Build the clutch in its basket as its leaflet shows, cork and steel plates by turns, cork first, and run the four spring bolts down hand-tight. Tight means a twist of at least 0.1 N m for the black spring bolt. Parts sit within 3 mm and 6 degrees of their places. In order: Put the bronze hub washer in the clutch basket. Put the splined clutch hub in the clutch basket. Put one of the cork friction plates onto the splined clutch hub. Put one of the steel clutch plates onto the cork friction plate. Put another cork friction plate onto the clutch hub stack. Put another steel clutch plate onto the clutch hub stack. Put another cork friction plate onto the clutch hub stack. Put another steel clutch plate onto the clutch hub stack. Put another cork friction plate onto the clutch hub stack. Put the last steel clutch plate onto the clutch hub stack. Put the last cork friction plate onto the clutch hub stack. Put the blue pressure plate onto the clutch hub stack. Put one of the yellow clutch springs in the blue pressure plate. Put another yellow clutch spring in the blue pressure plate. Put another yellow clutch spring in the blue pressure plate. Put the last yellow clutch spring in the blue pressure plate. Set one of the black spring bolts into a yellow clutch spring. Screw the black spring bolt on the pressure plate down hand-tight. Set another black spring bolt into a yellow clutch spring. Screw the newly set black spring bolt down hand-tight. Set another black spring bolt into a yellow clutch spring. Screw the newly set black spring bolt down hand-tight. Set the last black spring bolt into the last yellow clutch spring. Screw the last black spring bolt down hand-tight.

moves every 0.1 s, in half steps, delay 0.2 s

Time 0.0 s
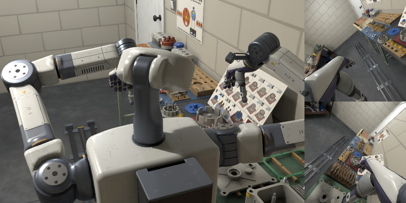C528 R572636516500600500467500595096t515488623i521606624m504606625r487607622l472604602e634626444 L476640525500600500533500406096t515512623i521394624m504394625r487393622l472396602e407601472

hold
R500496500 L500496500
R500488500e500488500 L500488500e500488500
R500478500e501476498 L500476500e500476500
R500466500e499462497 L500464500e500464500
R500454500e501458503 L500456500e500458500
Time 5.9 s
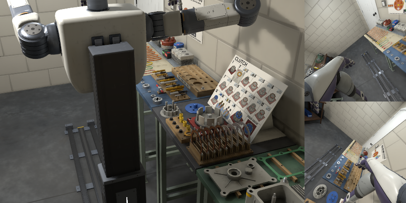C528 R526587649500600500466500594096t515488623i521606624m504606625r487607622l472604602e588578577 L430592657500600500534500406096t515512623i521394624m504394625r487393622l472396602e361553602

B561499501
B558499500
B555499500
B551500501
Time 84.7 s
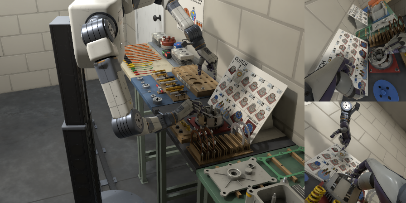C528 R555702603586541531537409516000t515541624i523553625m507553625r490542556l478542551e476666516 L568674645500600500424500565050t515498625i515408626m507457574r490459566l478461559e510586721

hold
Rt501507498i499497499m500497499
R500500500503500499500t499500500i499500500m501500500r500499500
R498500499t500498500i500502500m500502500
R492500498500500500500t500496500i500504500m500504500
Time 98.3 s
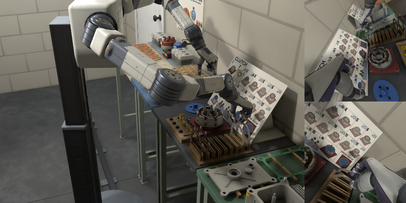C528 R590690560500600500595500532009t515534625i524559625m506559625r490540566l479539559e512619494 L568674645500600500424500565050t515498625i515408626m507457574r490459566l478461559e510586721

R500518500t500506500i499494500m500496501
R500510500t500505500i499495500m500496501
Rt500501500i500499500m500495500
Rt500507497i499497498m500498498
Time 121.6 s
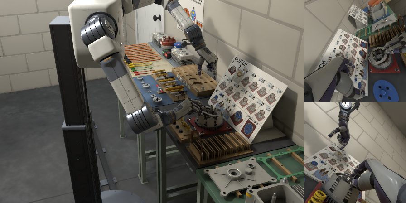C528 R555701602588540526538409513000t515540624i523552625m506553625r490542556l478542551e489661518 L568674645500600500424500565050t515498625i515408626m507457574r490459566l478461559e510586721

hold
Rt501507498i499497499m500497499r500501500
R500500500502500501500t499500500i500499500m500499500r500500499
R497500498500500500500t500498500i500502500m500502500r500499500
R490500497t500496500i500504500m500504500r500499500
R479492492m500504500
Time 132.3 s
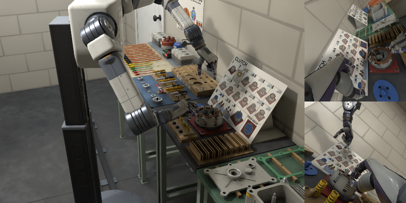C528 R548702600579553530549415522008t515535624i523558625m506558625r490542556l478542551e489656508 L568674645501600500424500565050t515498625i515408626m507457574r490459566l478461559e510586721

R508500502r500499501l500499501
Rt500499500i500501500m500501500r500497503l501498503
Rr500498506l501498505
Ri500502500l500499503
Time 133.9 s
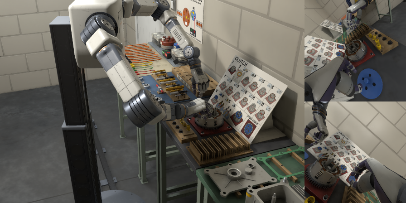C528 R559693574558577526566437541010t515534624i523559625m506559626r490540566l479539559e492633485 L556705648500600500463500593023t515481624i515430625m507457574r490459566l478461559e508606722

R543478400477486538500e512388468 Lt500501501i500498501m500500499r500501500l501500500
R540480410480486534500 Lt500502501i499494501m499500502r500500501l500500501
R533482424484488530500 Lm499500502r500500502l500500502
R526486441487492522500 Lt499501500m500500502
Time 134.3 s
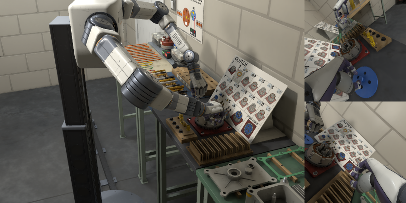C528 R566689554534593517574463556010t515534624i523559625m506559626r490540566l479539559e493611475 L555709648500600500467500594012t516473624i516436625m507457572r490460565l479461558e507612721

R517490459490496517500
R514494469492496514500
R514494469493496512500 L500500500
R513496470492496509500
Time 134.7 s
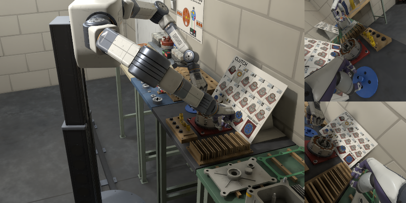C528 R570687542519598511575479563010t515534624i523559625m506559626r490540566l479539559e499594476 L555709648500600500467500594017t515476624i515431625m506457574r490460566l479461559e507612721

R514494473494496510500
R514494473494496510500
R514494473494494510500e518470517
R513496470491494511500e506490506
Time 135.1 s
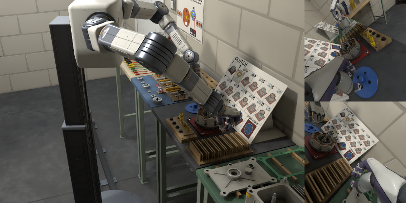C528 R572686536512599507574487566010t515534624i523559625m506559626r490540566l479539559e503585479 L555709648500600500467500594017t515476624i515431625m507457574r490460566l479461560e507612721

R513496466490496513500
R515494460489498514500
R512496468493498512500
hold
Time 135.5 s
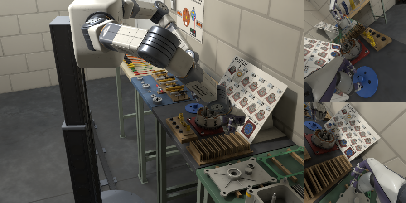C528 R575685530504600502573495569010t515534624i523559625m506559626r490540566l479539559e506582481 L555709649500600500467500594017t515476624i515431625m507457574r490460566l479461560e507612721

R502500497
hold
hold
hold
hold
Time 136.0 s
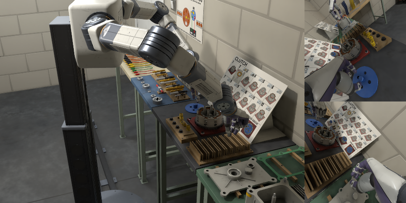C528 R576684527500600500572499569010t515534624i523559625m506559626r490540566l479539559e506581481 L555710648500600500467500594017t515476624i515431625m507457574r490460566l479461560e507612721

hold
R500502500
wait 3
L500516500
L501530498
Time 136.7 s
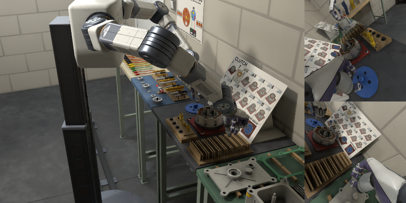C528 R576684527501600500572499569010t515534624i523559625m506559626r490540566l479539559e506582481 L555709648500600500467500594017t515476624i515431625m507457574r490460566l479461560e507612721

L501540498
L502540501t500495500i500504500
L500528500
L500514500i500504500
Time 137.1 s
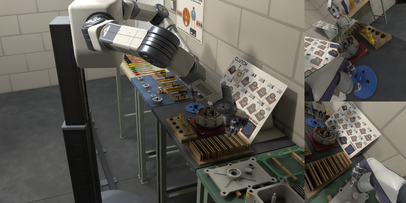C528 R576685527501600500572499569010t515534624i523559625m506559626r490540566l479539559e506582481 L555715648500600500467500594017t515476624i515431625m507457574r490460566l479461560e507615719

Lt500496500i500504500
Lt500497500i500504500
Lt500497500i500504500
Lt501500500i500501500
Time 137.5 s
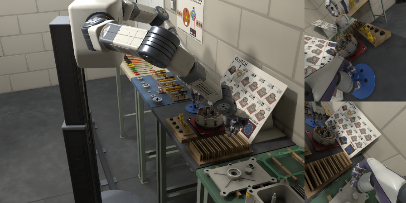C528 R576684527501600500572499569010t515534624i523559625m506559626r490540566l479539559e506582481 L555718648500600500467500594009t515470624i515436625m507457574r490460566l479461560e507618718

Lt501494498i501506498m500500498r500500499l500500499
L498490499t501488496i502512496m500500497r500500497l500500497
L499472497t501485495i502515495m500500497l501500497
L503444490t501485495m500500497r500500497
L506418482i502515495m500500497r500500497l501499497e513444510
L511408467t501485496i502516495m500500497e519438504
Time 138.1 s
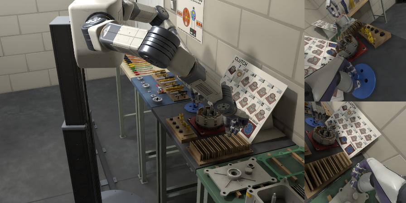C528 R576685527500600500572499569010t515534624i523559625m506559626r490540566l479539559e506582481 L555717648500600500467500594007t515469624i516438625m507457572r490460564l479461558e507617719

L514410450i503516495m500500497r500500497e528440491
L518424434m500500497r500500497l500500498
L524434421500500500500
L526450413m500500497r500499497l500500498
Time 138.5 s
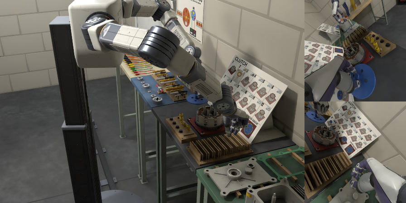C528 R576684527501600500572499569010t515534624i523559625m506559626r490540566l479539559e506582481 L557700642500600500467500594006t515469624i515438625m507456568r490460561l479460554e510606720

L527464407
L528478402e554492429
L528492402t502484495m500499498r500499499l500499499e554494421
L524506412
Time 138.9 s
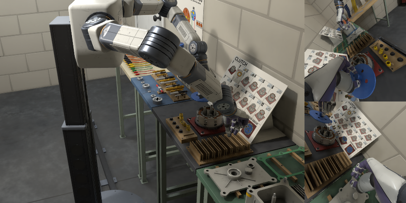C528 R576685527500600500572499569010t515534624i523559625m506559626r490540566l479539559e506582481 L561690628500600500467500594006t515469624i516438625m507456565r490459558l479460552e520601711

L518520431
L511518458r499499499l500499500
L505512484
hold
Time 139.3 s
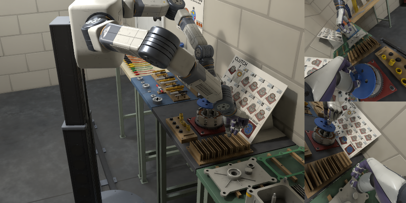C528 R576685527500600500572499569010t515534624i523559625m506559626r490540566l479539559e506582481 L567690608500600500467500594007t515469624i516438625m507455563r490458557l478459551e529602696

hold
hold
L501502498498496499500
L503504499498494499500
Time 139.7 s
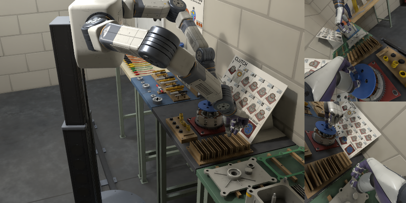C528 R576684528501600500572499569010t515534624i523559625m506559626r490540566l479539559e506582481 L567692606500600500467500594007t515469624i516438625m507455563r490458556l478458551e529603694

L502504501497494498500
L502502501497494498500
hold
L500500500
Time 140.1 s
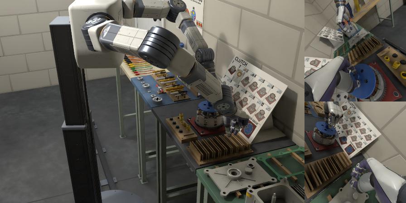C528 R576685527501600500572499569010t515534624i523559625m506559626r490540566l479539559e506582481 L568692606501600499465501594007t515469624i516438625m507455563r490458556l478458551e529604694

L500500500
hold
hold
L500498500501500503500
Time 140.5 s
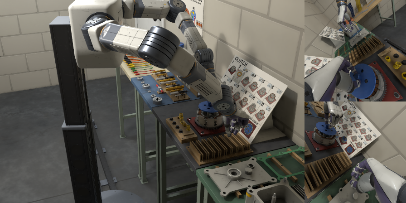C528 R576685527501600500572499569010t515534624i523559625m506559626r490540566l479539559e506582481 L568693606501600498463502593007t515469624i516438625m507455563r490458556l478458551e529604694

hold
L500502500
L500506500
L500510500
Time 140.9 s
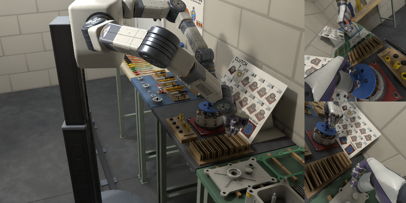C528 R576685527501600500572499569010t515534624i523559625m506559626r490540566l479539559e506582481 L568693606500600498463502593007t515469624i516438625m507455563r490458556l478458551e529604694

L500510500
hold
Lt503484495r500499499
hold
